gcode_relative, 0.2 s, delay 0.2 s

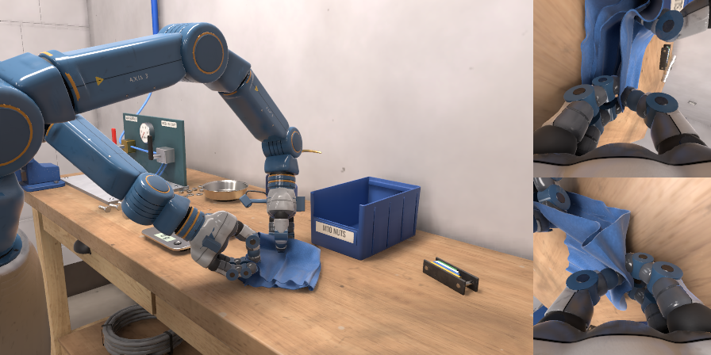R 384 -536 40, -41 0 -91, 91 0 -41, 0, tips 0 -7 111, 17 9 114, -17 9 114. L 284 -478 50, 14 -81 -57, 10 -57 82, 0, tips 0 9 112, 16 -8 115, -15 -8 114. Camera -481 -541 385, 97 4 -23, 4 -100 0

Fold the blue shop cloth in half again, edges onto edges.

T1 G91 G1 X0.2 Y-0.2 Z-0.3
